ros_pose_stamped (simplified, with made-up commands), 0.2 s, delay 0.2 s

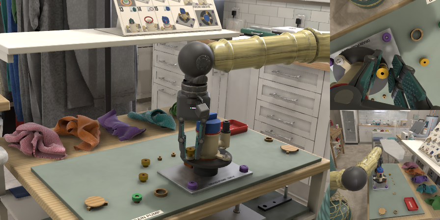R 611 -160 106, 0 0 -100, 77 64 0, 24. Camera -42 660 533, 64 -71 -30, -73 -68 3
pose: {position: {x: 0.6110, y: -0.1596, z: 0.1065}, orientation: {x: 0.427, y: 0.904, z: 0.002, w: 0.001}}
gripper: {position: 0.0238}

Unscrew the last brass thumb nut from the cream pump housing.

pose: {position: {x: 0.6160, y: -0.1570, z: 0.1062}, orientation: {x: 0.552, y: 0.834, z: 0.002, w: 0.001}}
gripper: {position: 0.0388}
